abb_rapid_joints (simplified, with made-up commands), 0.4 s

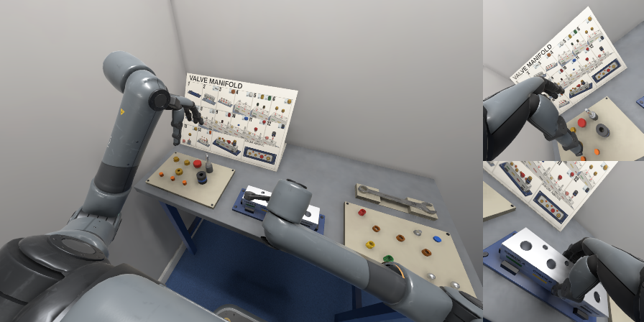R joints 40 29 -67 123 11 -101 82, 454 30 44, 0 -1 -100, 100 0 0, 49, tips 17 15 124, 27 81 125, 6 81 125, -16 81 121. L joints 16 43 15 132 46 -109 22, 493 356 223, 0 0 -100, -100 0 0, 96, tips 17 13 122, 29 -106 123, 6 -107 125, -18 -107 121. Torso joints 655. Base. Head 22 45. Camera 128 30 548, 66 26 -71, 37 -93 0
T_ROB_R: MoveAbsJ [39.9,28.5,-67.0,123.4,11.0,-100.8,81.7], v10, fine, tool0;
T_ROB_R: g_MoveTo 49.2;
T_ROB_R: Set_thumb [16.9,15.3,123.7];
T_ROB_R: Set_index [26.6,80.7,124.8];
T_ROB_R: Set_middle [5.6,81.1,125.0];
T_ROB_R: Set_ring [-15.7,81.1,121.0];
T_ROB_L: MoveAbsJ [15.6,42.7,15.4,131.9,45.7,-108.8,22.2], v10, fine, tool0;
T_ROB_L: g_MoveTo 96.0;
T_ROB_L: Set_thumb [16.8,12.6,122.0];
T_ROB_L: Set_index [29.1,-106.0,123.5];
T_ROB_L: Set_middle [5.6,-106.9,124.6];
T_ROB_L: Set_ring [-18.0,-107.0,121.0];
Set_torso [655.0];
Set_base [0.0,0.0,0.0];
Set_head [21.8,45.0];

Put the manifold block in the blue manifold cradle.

T_ROB_R: MoveAbsJ [39.8,28.5,-66.9,123.6,11.0,-101.0,81.6], v10, fine, tool0;
T_ROB_R: g_MoveTo 34.6;
T_ROB_R: Set_thumb [22.9,65.7,102.4];
T_ROB_R: Set_index [24.7,49.9,116.8];
T_ROB_R: Set_middle [5.6,63.0,120.5];
T_ROB_R: Set_ring [-14.7,73.4,120.0];
T_ROB_L: MoveAbsJ [15.4,42.7,15.6,132.1,45.7,-108.8,22.1], v10, fine, tool0;
